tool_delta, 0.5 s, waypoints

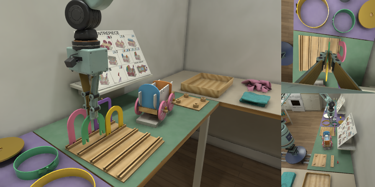R -180 309 640, -1 100 0, -79 -1 61, 5. Base. Camera 462, 0 34 94, 100 0 0

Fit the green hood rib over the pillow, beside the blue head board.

R396465410501499564495 B500500500
